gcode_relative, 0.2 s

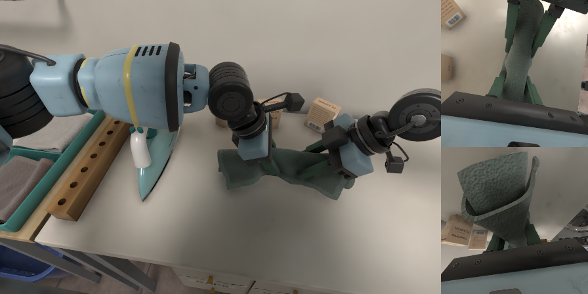R 505 -125 906, 8 56 -82, -100 0 -10, 36. L 505 -61 906, 8 -50 -87, -100 0 -9, 36. Base. Head 9 49. Camera 201 12 1282, 65 10 -75, 15 -99 0

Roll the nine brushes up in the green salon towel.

T1 G91 G1 X7.3 Y0.1 Z2.4 A-0.1 B-2.5 C0.1 S33.5
T2 G91 G1 X7.2 Y0.0 Z2.4 A0.0 B-2.7 C0.4 S35.4
